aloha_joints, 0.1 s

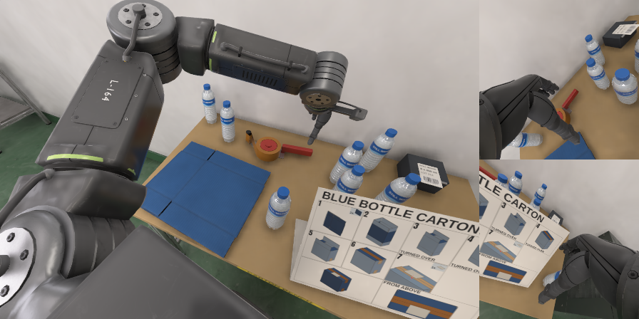R joints 11 136 -33 136 80 -17 50, 381 -384 291, 0 0 -100, 100 0 0, 81, tips 13 -10 103, 18 89 104, 3 90 105, -11 90 102, -24 88 86. L joints 112 31 -109 104 70 -68 79, 564 72 309, 0 0 -100, -100 0 0, 81, tips 13 10 103, 18 -89 104, 3 -90 105, -11 -90 102, -24 -88 86. Torso joints 720. Base. Head 32 49. Camera 120 35 647, 55 35 -76, 53 -85 -1
[1.958, 0.542, -1.907, 1.813, 1.218, -1.183, 1.380, 1.00, 0.013, 0.010, 0.103, 0.018, -0.089, 0.104, 0.003, -0.090, 0.105, -0.011, -0.090, 0.102, -0.024, -0.088, 0.086, 0.193, 2.374, -0.573, 2.365, 1.395, -0.295, 0.866, 1.00, 0.013, -0.010, 0.103, 0.018, 0.089, 0.104, 0.003, 0.090, 0.105, -0.011, 0.090, 0.102, -0.024, 0.088, 0.086, 0.720, 0.000, 0.000, 0.000, 0.558, 0.856]

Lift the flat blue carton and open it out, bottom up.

[1.958, 0.542, -1.907, 1.812, 1.218, -1.183, 1.380, 1.00, 0.013, 0.010, 0.103, 0.018, -0.089, 0.104, 0.003, -0.090, 0.105, -0.011, -0.090, 0.102, -0.024, -0.088, 0.086, 0.192, 2.374, -0.573, 2.365, 1.395, -0.296, 0.866, 1.00, 0.013, -0.010, 0.103, 0.018, 0.089, 0.104, 0.003, 0.090, 0.105, -0.011, 0.090, 0.102, -0.024, 0.088, 0.086, 0.720, -0.011, 0.034, -0.009, 0.557, 0.856]
